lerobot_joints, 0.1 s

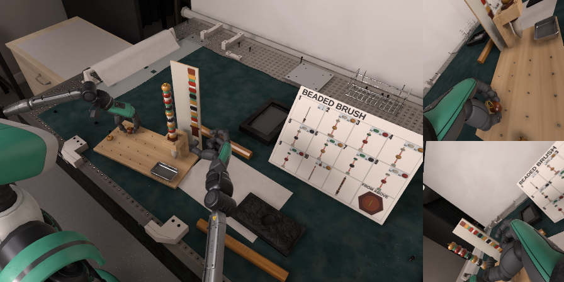R joints 59 76 -41 117 -48 13 -138, 568 -154 1075, 13 99 0, 99 -13 0, 28, tips 16 17 107, 16 77 108, 6 44 74, -10 40 66, -22 39 60. L joints 77 67 -63 102 84 -57 -6, 574 256 835, 0 0 -100, -80 61 0, 18, tips 15 -29 124, 24 -62 126, 6 -64 125, -9 -40 61, -21 -40 55. Torso joints 155. Base. Camera 116 -598 1706, 52 47 -72, 66 -75 -1
{"right_j1.pos": 59.1, "right_j2.pos": 76.0, "right_j3.pos": -41.0, "right_j4.pos": 116.7, "right_j5.pos": -47.6, "right_j6.pos": 13.1, "right_j7.pos": -138.3, "right_grip.pos": 29, "right_thumb_x.pos": 15.7, "right_thumb_y.pos": 17.1, "right_thumb_z.pos": 106.7, "right_index_x.pos": 16.4, "right_index_y.pos": 76.7, "right_index_z.pos": 107.8, "right_middle_x.pos": 6.5, "right_middle_y.pos": 43.9, "right_middle_z.pos": 74.4, "right_ring_x.pos": -10.2, "right_ring_y.pos": 40.1, "right_ring_z.pos": 65.7, "right_little_x.pos": -21.6, "right_little_y.pos": 38.7, "right_little_z.pos": 59.6, "left_j1.pos": 77.4, "left_j2.pos": 67.5, "left_j3.pos": -63.3, "left_j4.pos": 102.3, "left_j5.pos": 84.3, "left_j6.pos": -57.0, "left_j7.pos": -6.1, "left_grip.pos": 19, "left_thumb_x.pos": 14.6, "left_thumb_y.pos": -29.1, "left_thumb_z.pos": 124.1, "left_index_x.pos": 24.5, "left_index_y.pos": -61.7, "left_index_z.pos": 125.9, "left_middle_x.pos": 6.0, "left_middle_y.pos": -63.5, "left_middle_z.pos": 125.0, "left_ring_x.pos": -9.5, "left_ring_y.pos": -40.3, "left_ring_z.pos": 61.3, "left_little_x.pos": -20.5, "left_little_y.pos": -39.8, "left_little_z.pos": 55.3, "t1.pos": 154.8, "forward.pos": 0.0, "left.pos": 0.0, "turn_left.pos": 0.0}

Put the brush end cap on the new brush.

{"right_j1.pos": 59.2, "right_j2.pos": 76.0, "right_j3.pos": -41.1, "right_j4.pos": 116.7, "right_j5.pos": -47.7, "right_j6.pos": 13.1, "right_j7.pos": -138.2, "right_grip.pos": 29, "right_thumb_x.pos": 15.6, "right_thumb_y.pos": 17.1, "right_thumb_z.pos": 106.7, "right_index_x.pos": 16.9, "right_index_y.pos": 76.9, "right_index_z.pos": 107.9, "right_middle_x.pos": 6.5, "right_middle_y.pos": 43.9, "right_middle_z.pos": 73.7, "right_ring_x.pos": -10.2, "right_ring_y.pos": 40.1, "right_ring_z.pos": 65.8, "right_little_x.pos": -21.4, "right_little_y.pos": 38.8, "right_little_z.pos": 59.7, "left_j1.pos": 77.6, "left_j2.pos": 67.5, "left_j3.pos": -63.2, "left_j4.pos": 102.4, "left_j5.pos": 84.4, "left_j6.pos": -57.3, "left_j7.pos": -6.1, "left_grip.pos": 4, "left_thumb_x.pos": 16.3, "left_thumb_y.pos": -43.4, "left_thumb_z.pos": 120.3, "left_index_x.pos": 22.6, "left_index_y.pos": -52.4, "left_index_z.pos": 123.1, "left_middle_x.pos": 5.8, "left_middle_y.pos": -58.1, "left_middle_z.pos": 123.1, "left_ring_x.pos": -9.5, "left_ring_y.pos": -40.3, "left_ring_z.pos": 58.8, "left_little_x.pos": -20.5, "left_little_y.pos": -39.7, "left_little_z.pos": 53.4, "t1.pos": 154.7, "forward.pos": 0.0, "left.pos": 0.1, "turn_left.pos": 0.0}
